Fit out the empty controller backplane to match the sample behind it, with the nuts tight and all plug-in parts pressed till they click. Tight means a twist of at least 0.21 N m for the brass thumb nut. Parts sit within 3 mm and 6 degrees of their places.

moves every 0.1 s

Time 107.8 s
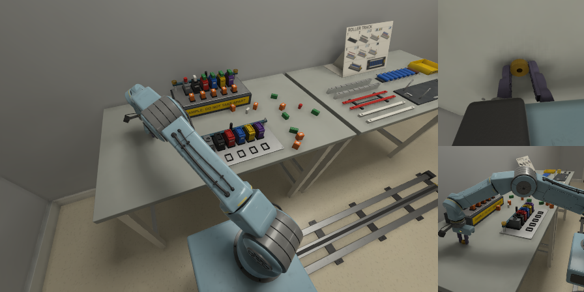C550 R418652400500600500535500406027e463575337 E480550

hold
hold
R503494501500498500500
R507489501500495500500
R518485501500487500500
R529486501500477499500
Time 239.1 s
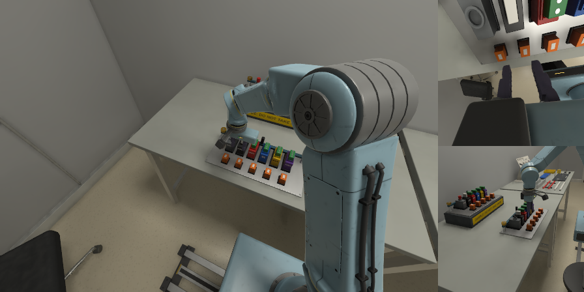C550 R514627356500600499591499459032e537531292 E524550

R560499493500500499500
R561500493
R561500493
R560501494
R561501493
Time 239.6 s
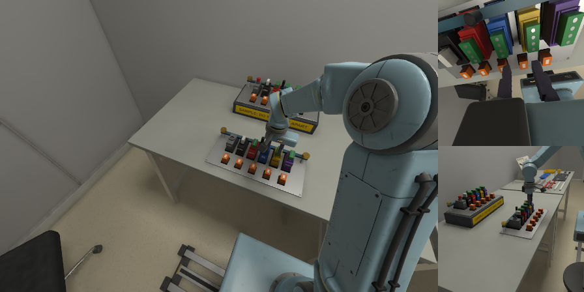C550 R547627352501600499591499459032e551527287 E524550

R560500493
R561500493
R560501493
R560501493
R561500493
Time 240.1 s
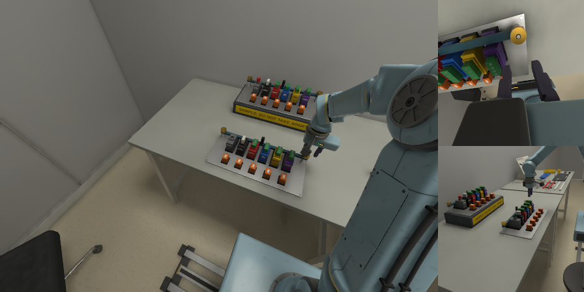C550 R583627348500600499591499459032e564527285 E524550

R561500493
R561501492
R560501493
R560500493
R562500493
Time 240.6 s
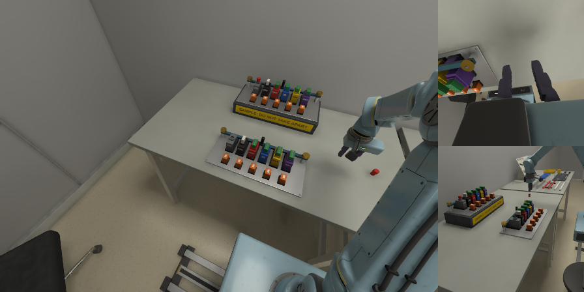C550 R616627344500600499591499459032e578530286 E524550

R560500492
R559501493
R559502493501500499500
R555508493
R546515494
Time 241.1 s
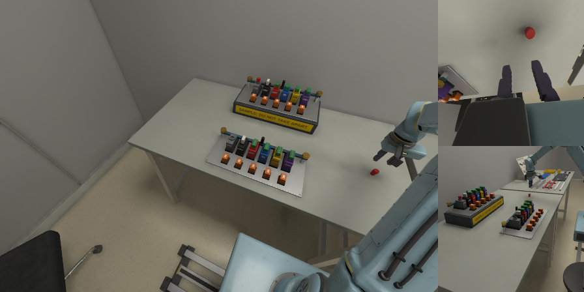C550 R647630340501600500591499459032e595538288 E524550

R532526497
R517531499
R506527499
R501518500
R499509500
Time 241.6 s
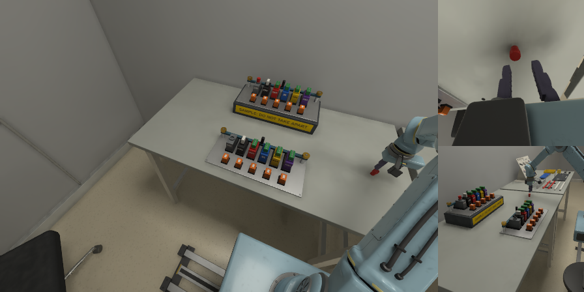C550 R654642339501600500591499459032e603546292 E524550

hold
R500500500
hold
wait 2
R499503501
R499507503500500501500
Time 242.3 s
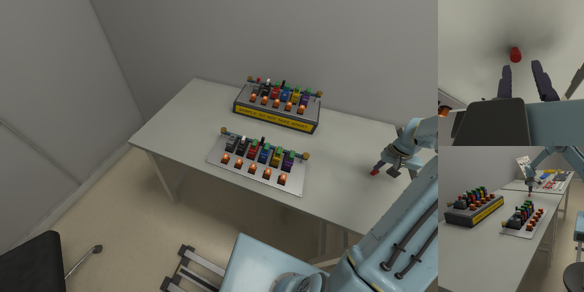C550 R653643339501600500591499459032e604546293 E524550

R500513504
R501516504
R501514503
R502509501
hold
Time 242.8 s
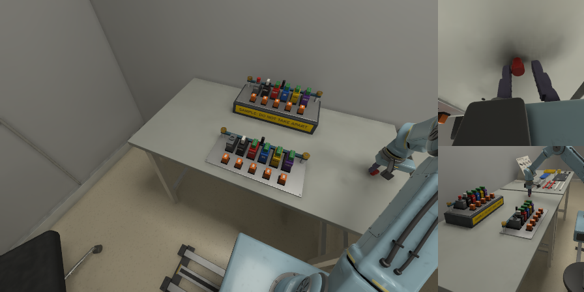C550 R654650341500600500591500459032e606550295 E524550

hold
R500500500500500500468
hold
hold
hold
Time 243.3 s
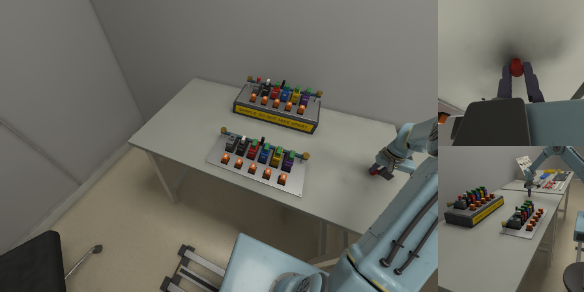C550 R654650341500600500591500459019e606550295 E524550

hold
hold
hold
hold
R499494500
R496487501
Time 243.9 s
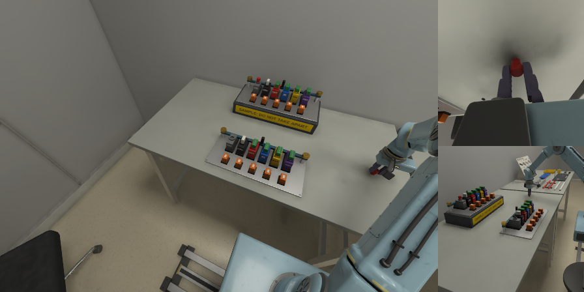C550 R654648341500600500591500459018e606550295 E524550

R485480504
R472477507
R457480510
R447486513
R441488515
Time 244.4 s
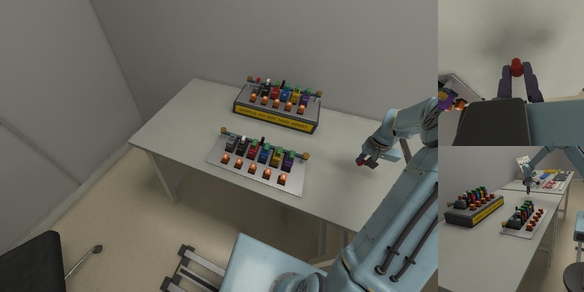C550 R633638346500600500591500459018e594541293 E524550

R442488514
R442489514
R442489514
R443489514
R442489514
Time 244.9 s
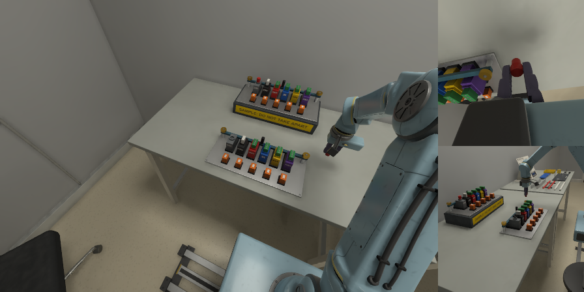C550 R602632354500600500591500459018e576533293 E524550

R443489514
R442489514
R443488514
R442488514
R443489514
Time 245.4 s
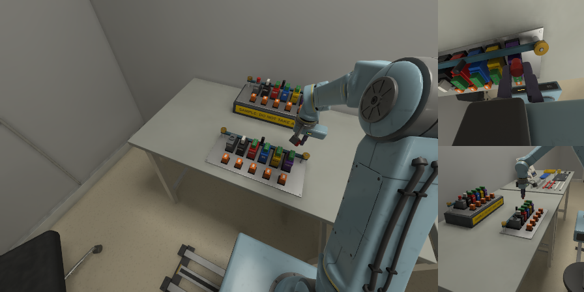C550 R571626361500600500591499459018e561531293 E524550

R441489515
R442489514
R444489514
R443489514500499501500
R441489514
